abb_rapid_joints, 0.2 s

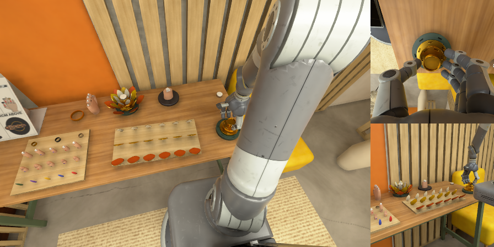R joints 20 17 -4 127 -9 42 -37, 442 -167 89, 0 0 -100, 100 1 0, 52, tips 0 -39 176, 30 37 178, 0 37 178, -30 36 178. Torso joints 659. Base. Head -10 56. Camera 10 144 771, 55 -10 -83, -17 -98 0
MoveAbsJ [20.2,16.9,-3.7,126.6,-9.1,42.2,-36.7], vmax, fine, tool0;
g_MoveTo 52.3;
Set_thumb [0.0,-38.8,176.0];
Set_index [30.3,36.6,177.9];
Set_middle [0.0,36.8,178.3];
Set_ring [-30.3,36.1,178.2];
Set_torso [658.8];
Set_base [0.0,0.0,0.0];
Set_head [-10.0,55.9];

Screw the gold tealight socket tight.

MoveAbsJ [24.9,16.9,1.4,126.6,-11.5,42.2,-60.6], vmax, fine, tool0;
Set_thumb [0.0,-39.0,176.0];
Set_index [30.3,36.2,177.5];
Set_middle [0.0,36.5,178.3];
Set_ring [-30.3,36.0,178.2];
Set_head [-10.1,55.9];
